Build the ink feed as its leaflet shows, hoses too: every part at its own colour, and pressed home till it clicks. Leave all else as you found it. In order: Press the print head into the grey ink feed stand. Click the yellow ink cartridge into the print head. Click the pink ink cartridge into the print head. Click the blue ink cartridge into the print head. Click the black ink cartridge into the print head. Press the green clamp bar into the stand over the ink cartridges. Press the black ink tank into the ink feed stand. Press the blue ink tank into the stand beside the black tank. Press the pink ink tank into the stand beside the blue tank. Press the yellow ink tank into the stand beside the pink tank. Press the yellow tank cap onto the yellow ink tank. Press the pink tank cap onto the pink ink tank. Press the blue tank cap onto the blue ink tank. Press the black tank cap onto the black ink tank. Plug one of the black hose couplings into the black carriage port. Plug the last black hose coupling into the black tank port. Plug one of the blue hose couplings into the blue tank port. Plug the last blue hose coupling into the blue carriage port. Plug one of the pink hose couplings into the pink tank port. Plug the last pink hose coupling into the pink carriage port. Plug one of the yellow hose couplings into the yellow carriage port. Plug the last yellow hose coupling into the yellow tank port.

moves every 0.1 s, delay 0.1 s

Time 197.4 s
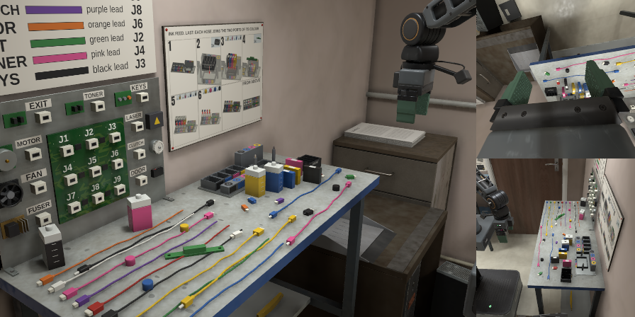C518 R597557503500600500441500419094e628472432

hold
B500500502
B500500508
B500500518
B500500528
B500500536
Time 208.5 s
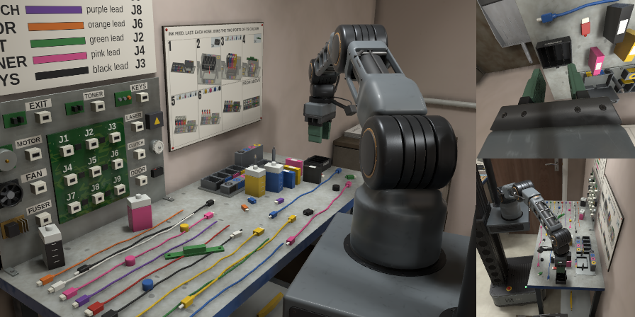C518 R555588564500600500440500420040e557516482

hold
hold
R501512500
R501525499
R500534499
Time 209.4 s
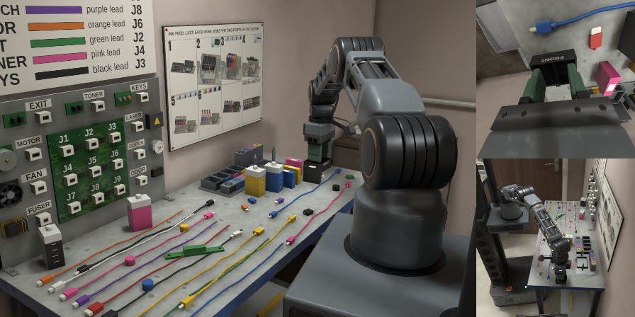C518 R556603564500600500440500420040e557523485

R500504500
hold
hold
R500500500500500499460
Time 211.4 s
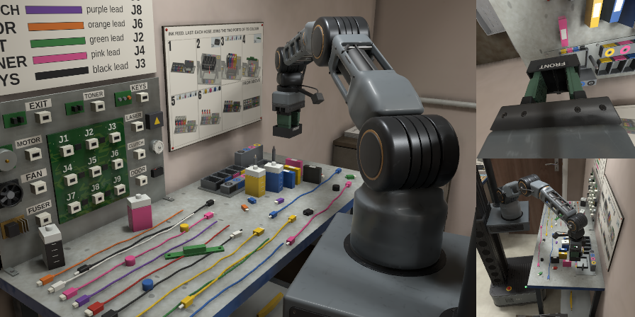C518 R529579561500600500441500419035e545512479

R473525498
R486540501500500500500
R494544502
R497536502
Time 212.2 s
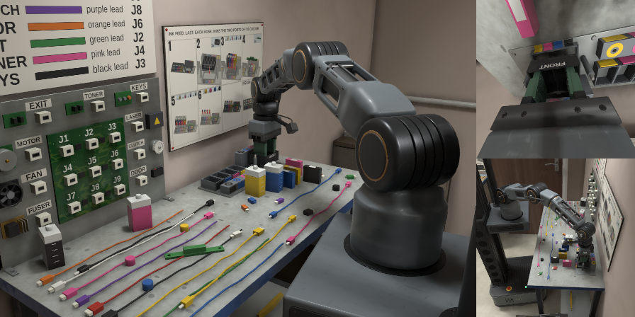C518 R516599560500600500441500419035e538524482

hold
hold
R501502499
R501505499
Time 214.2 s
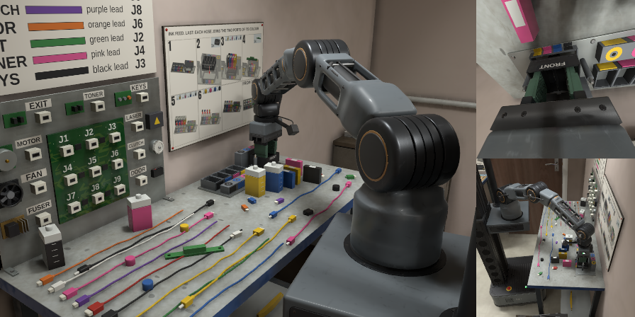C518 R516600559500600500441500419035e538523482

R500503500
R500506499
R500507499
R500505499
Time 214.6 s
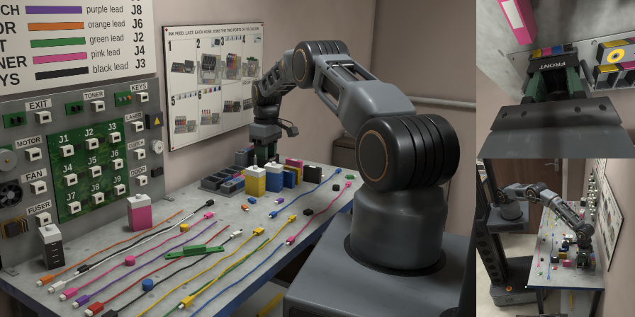C518 R516602559500600500441500419035e538524482

hold
hold
R500507500
R500513500
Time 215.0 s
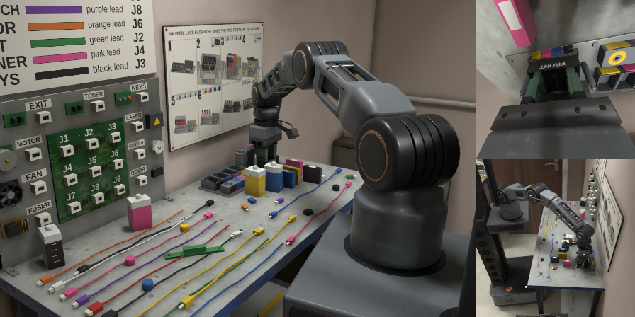C518 R516603559500600500441500419035e538524482

R500511501
hold
hold
R500504500500500500514
R500504500500500500505
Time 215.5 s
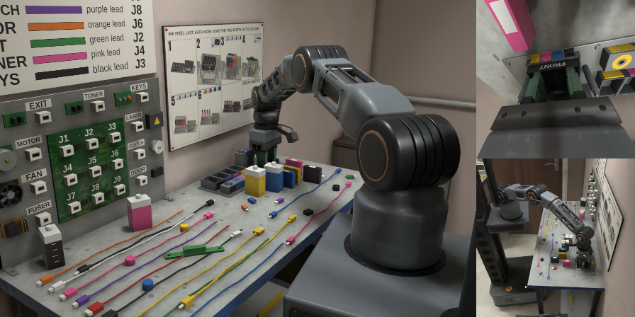C518 R516605559500600500441500419035e538526483

hold
hold
R500501501
hold
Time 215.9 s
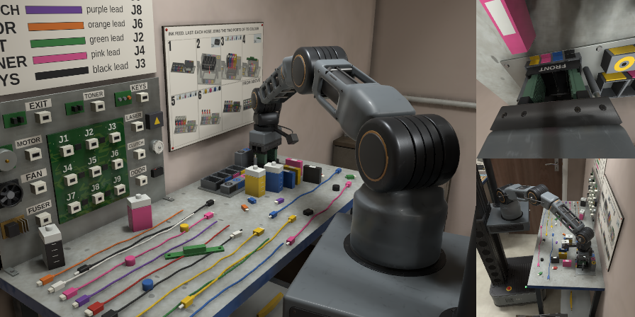C518 R516607559500600500441500419040e538527483

hold
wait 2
R500487500
R499473499500501500500
R501463497500506500500
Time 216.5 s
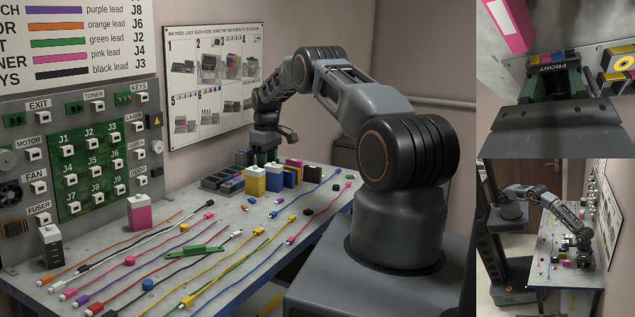C518 R516605559500600500441500419040e538526483

R505463493500513500500
R510467488500525500500
R514474482500535500500
R516480480499540500500
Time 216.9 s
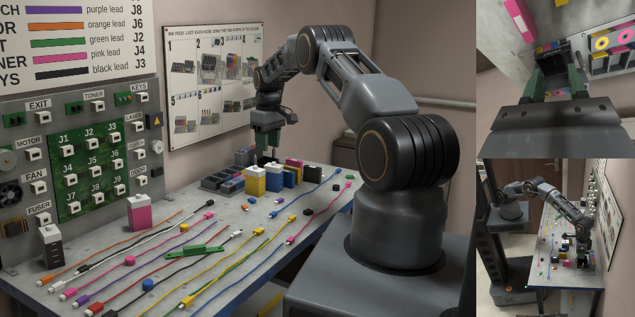C518 R518590556500600501426500432040e540514478

R516485480499541500500
R515489480500541500500
R515491479500541500500
R515494480500542500500
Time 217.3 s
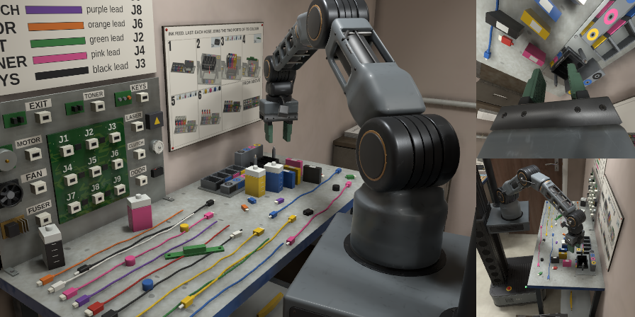C518 R524583548500600500401500485040e544501471

R514497480499541500500
R513500481499539500500
R512504482500535500500
R508511488500524500500
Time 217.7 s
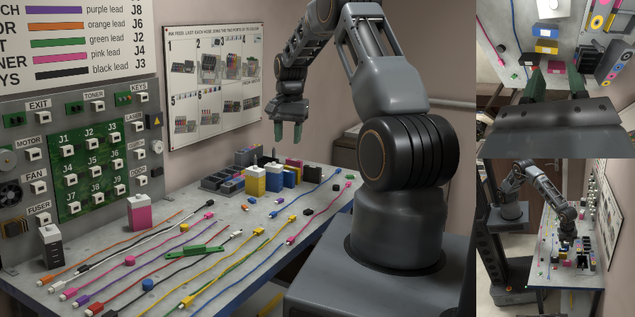C518 R530582539500600500410500544040e547494465

R504517493500513500500
R501514498
R501508499
hold
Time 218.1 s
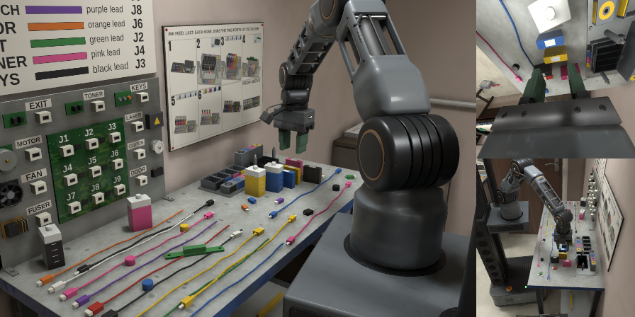C518 R533587536500600500423500564040e547493465

R500501499
hold
hold
R500500500500500500516
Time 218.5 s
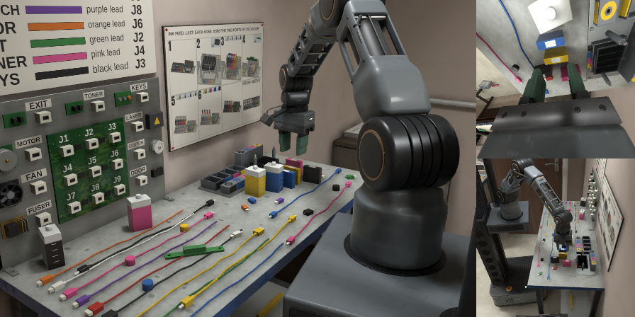C518 R533588536500600500423500563040e547493465

R500503500
R500515499
R499528498
R498531499500499500500
R499527499
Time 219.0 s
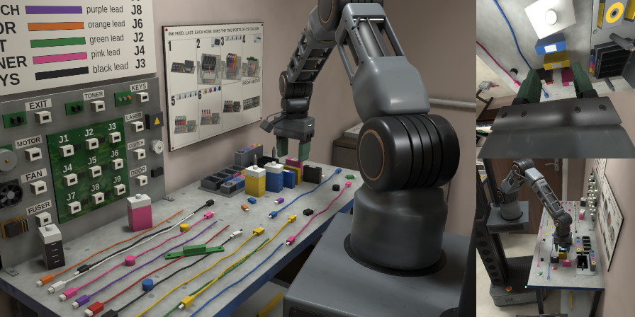C518 R533594535500600500423500563056e547495467

R500515500
R500505500
R500500500
hold
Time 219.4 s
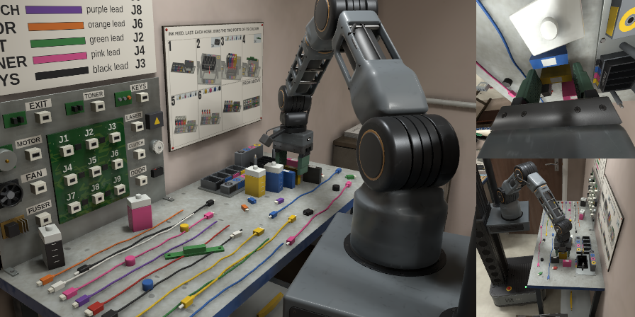C518 R532601535500600500422500563056e546499470

R500500500500500500460
R500500500500500500460
R500500500500500500460
R500500500500500500460
R500500500500500500490
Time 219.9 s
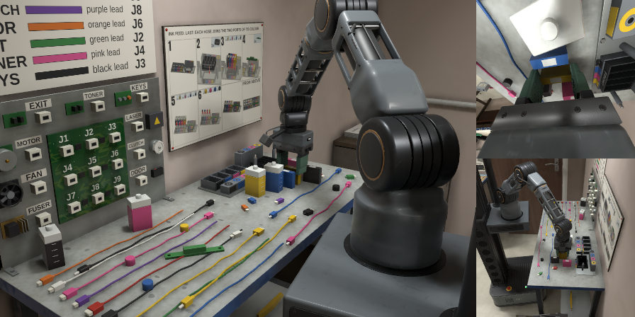C518 R532601535500600500422500563048e546499470

R500500500500500500490
R500497501500500500490
R498485505
R495473512
R489469530500499500500
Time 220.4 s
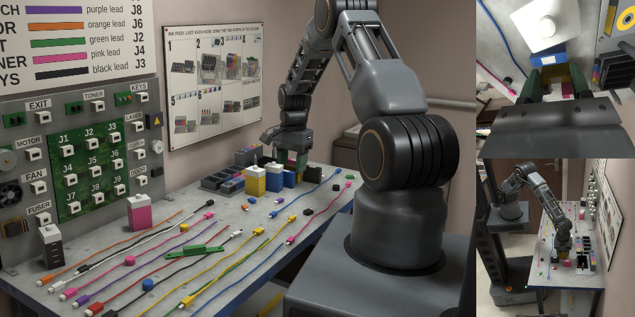C518 R532599536500600500422500563047e546498469

R483472546500498500500
R480482550500497500500
R480491544500497500500
R481498538
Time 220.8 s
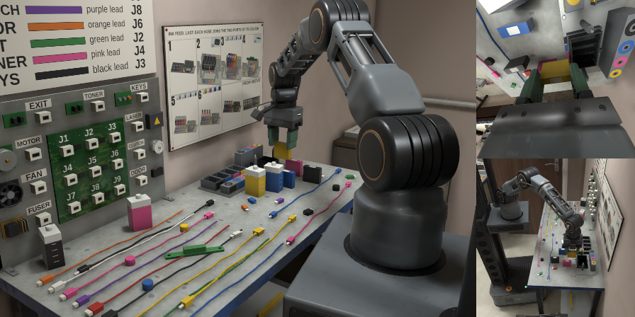C518 R526587552500600500421500561047e544506475

R486509529
R492516518501499500500
R496514508
R498507503
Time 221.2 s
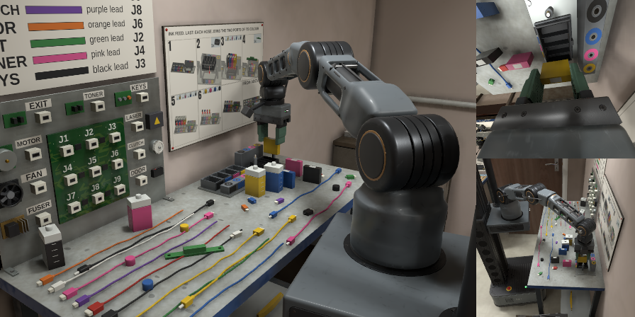C518 R520590564500600500419500559047e541526483

hold
hold
hold
R499501498
R497501497
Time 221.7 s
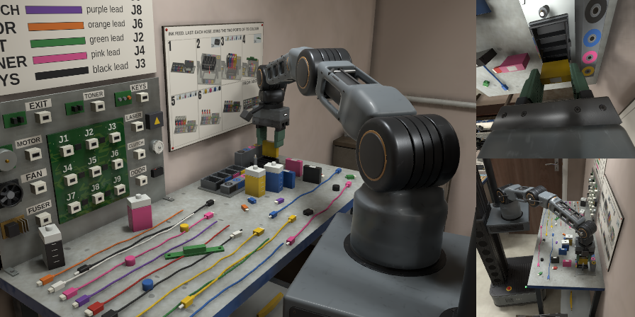C518 R520592565500600500419500559047e540528484

hold
hold
hold
R500500499
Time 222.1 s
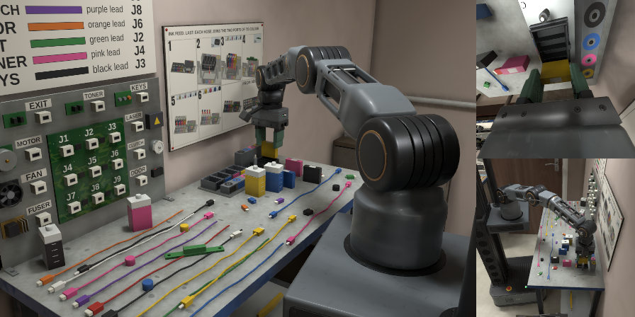C518 R519592564500600500419500559047e540527483

R499501499
R499504499
R500506499
R501505499
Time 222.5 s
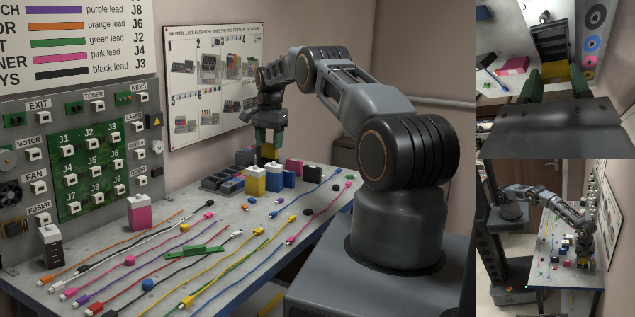C518 R519593564500600500419500559047e540526483

hold
hold
R501507500
R501514500
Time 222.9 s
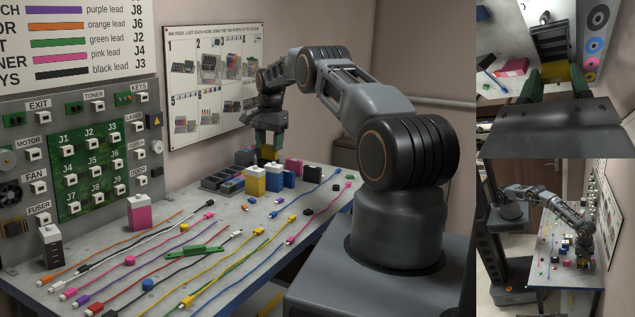C518 R519594564500600501419500559047e540526483

R501517500499500500500
R500516499
R500512499
hold
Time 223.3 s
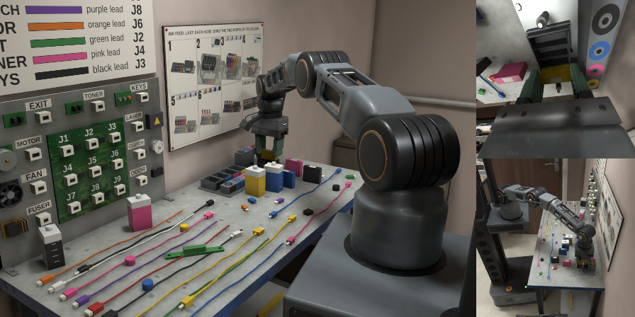C518 R519599564500600501419500559047e540529484

R500503500
R500500500
R499499500
hold
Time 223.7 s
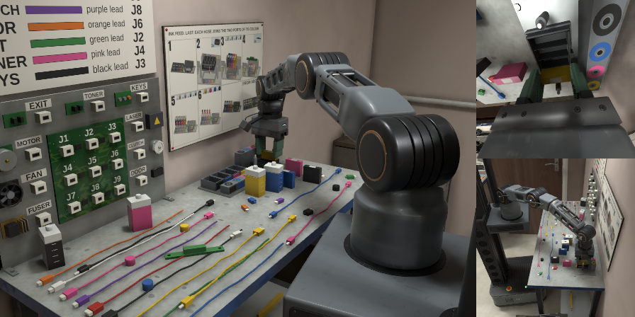C518 R519599564500600500419500559047e540530484

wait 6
R499499500500500500514
R499499500500500500509
hold
hold
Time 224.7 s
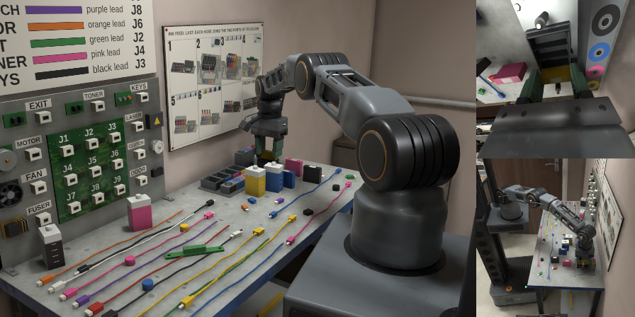C518 R519599564501600500419500559048e539530484

hold
R501500500
hold
hold
hold
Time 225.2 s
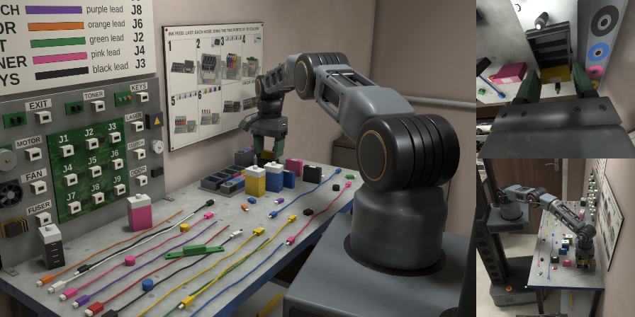C518 R519599564500600500419500559056e540530484

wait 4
R501489500
R503476498
R510466491
R518466483
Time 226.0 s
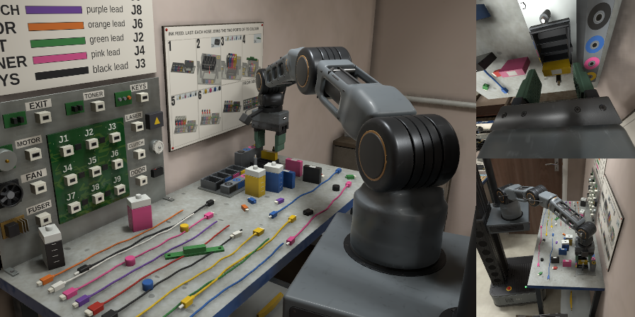C518 R520592564500600500419500559056e540527484

R521474481
R521484481
R521492478
R523496475
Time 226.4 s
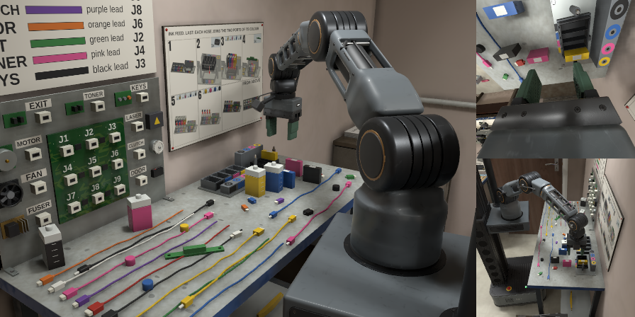C518 R528583556500600500419500559056e544509477

R517506481500501500500
R509516490
R503516497
R501509499
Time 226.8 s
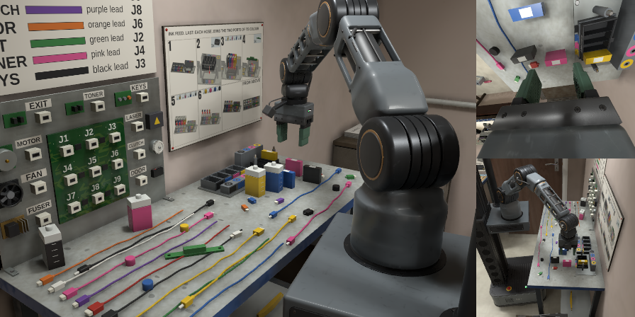C518 R534586549500600500420500560056e548501472

R500503499
hold
R500500500
hold
R500502500
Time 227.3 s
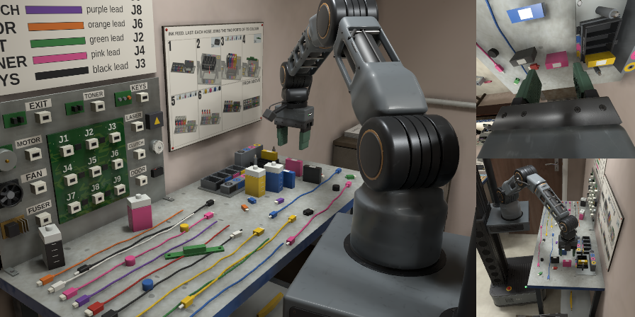C518 R534588549500600500420500560056e548502473

R500515500
R500528499
R501533498
R501528499
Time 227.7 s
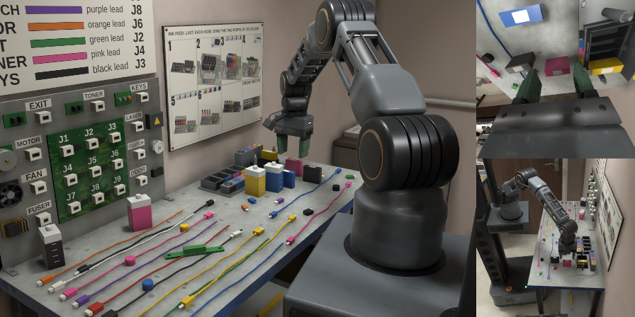C518 R535596548500600500420500560056e547504474

R501517500
R500506500
hold
hold
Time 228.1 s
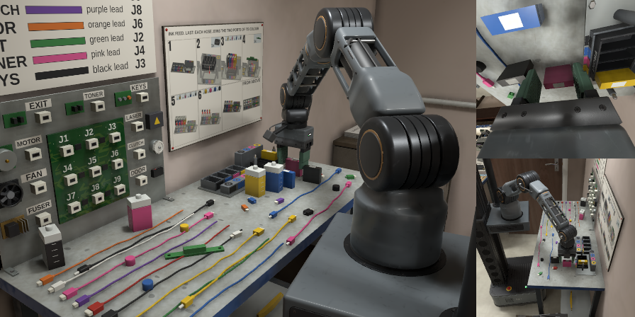C518 R535602548500600500420500560056e547508477

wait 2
R500500500500500500460
R500500500500500500460
R500500500500500500460
R500500500500500500460
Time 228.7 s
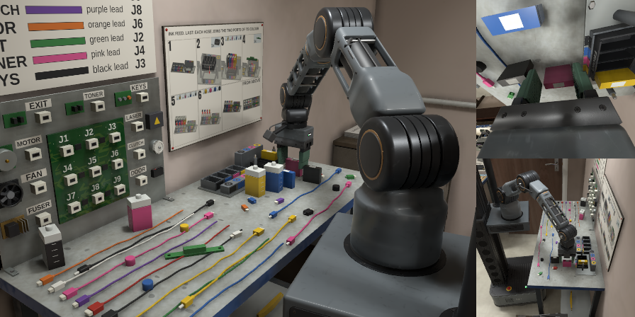C518 R535602548500600500420500560050e547508477

R500500500500500500460
R500500500500500500490
R500493500500500500490
R499481500500500500490
R496468501
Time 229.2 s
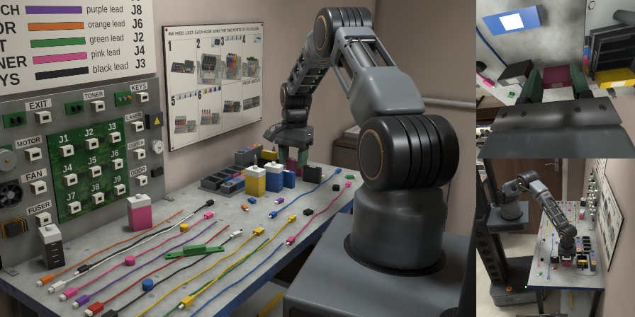C518 R535601548500600500420500560047e547507476

R490457503
R479458509
R466470517
R461491522
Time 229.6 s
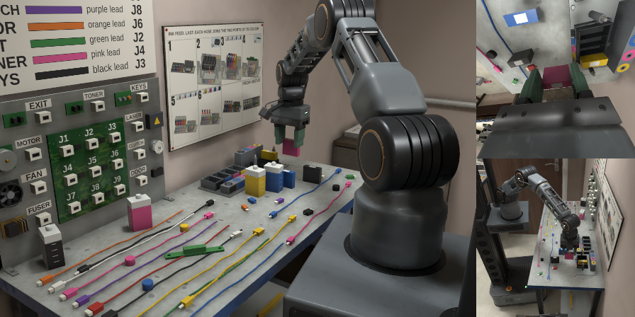C518 R530585550500600501420500560047e546503473

R465511522
R476522515500499500500
R488525507
R497520502
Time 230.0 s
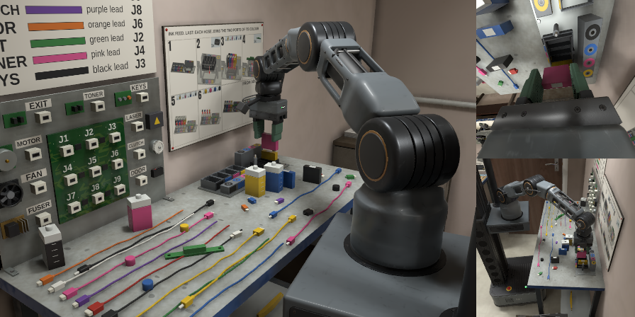C518 R516586558501600500419501559047e539516479

R500512500
hold
R499501500
hold
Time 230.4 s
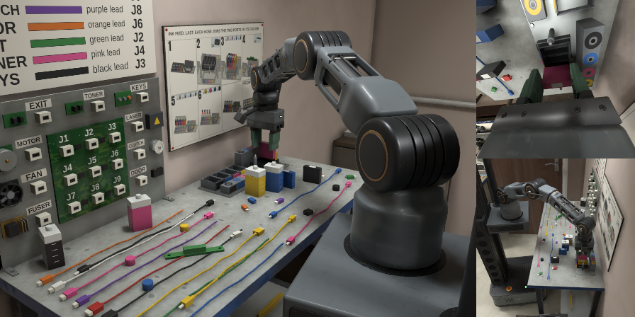C518 R516592559500600500419500559047e538519480

R500500500
hold
R500500500
R499502501
R499505501
R499507500
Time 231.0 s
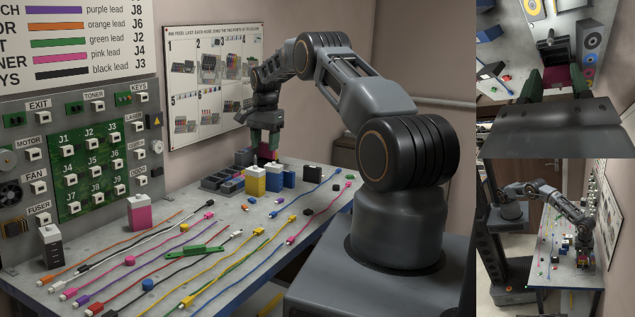C518 R515592559500600500419500559047e538519481

R499507499
hold
hold
hold
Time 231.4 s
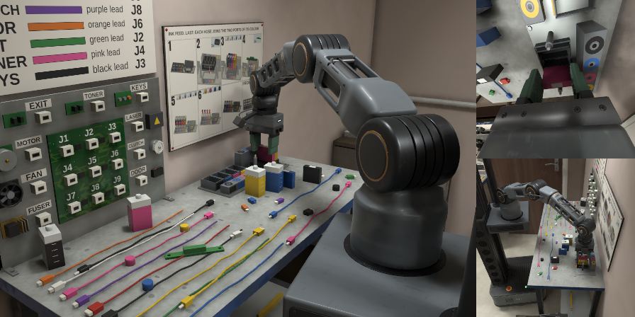C518 R515595559500600500419500559047e538521481

R500507500
R500515501
R500517501
R500515501
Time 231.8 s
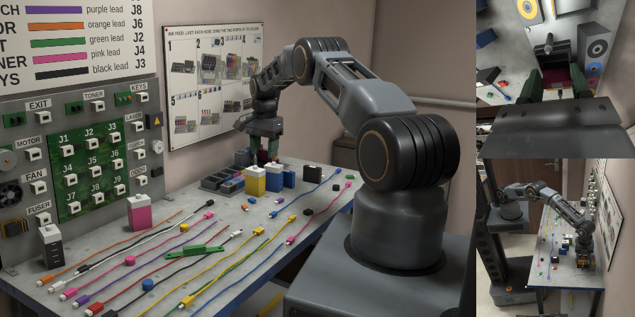C518 R515598559500600500419500559047e538522481

hold
hold
R501504500
R501501500
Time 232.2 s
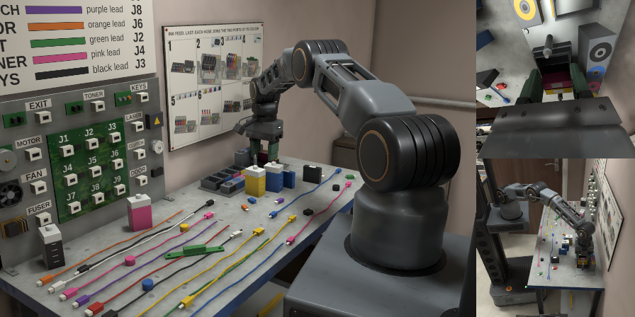C518 R515599559500600500419500559047e538523482

R501500500
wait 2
R501500500500500500514
R501500500500500500509
hold
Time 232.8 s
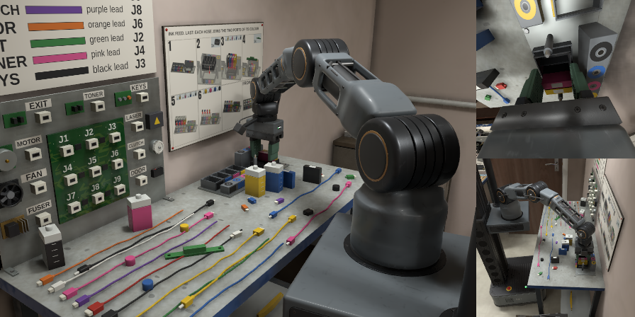C518 R515599559500600500419500559047e538523482

hold
hold
R499500500
hold
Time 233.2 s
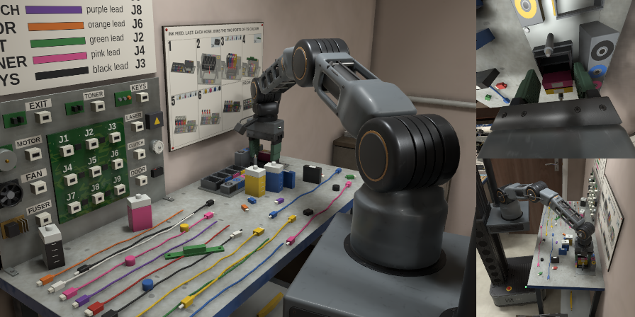C518 R515599559500600500419500559056e538523482

hold
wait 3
R501487499
R502474498500499500500
R503471496500490500500
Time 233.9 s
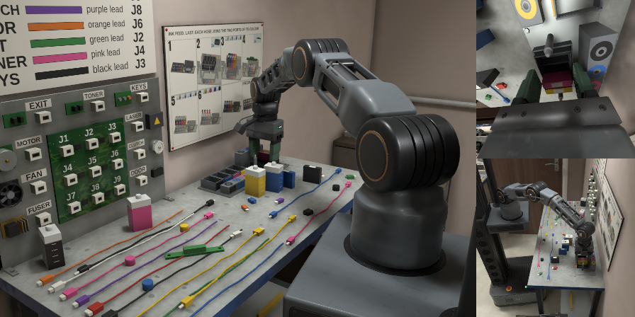C518 R515598559500600500419500559056e538522481

R504478493500479500500
R505484490500469500500
R506487488500461500500
R507491487499457500500
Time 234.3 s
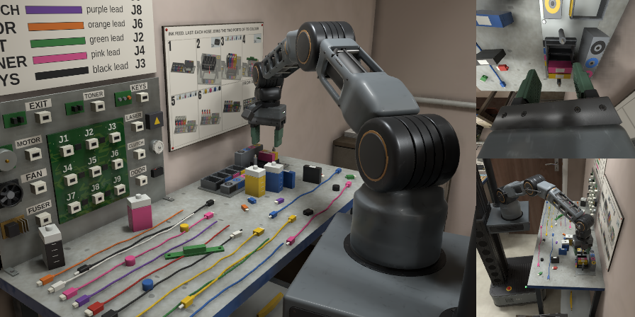C518 R517588556500600500406500535056e539513478

R507493487499456500500
R507495487500456500500
R507496486500457500500
R506497486500458500500
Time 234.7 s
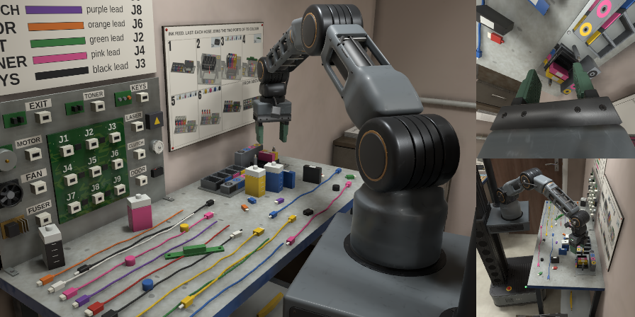C518 R520585550500600500404500472056e541505474

R505496487500460500500
R505497489500469500500
R504498492500477500500
R504499494500478500500
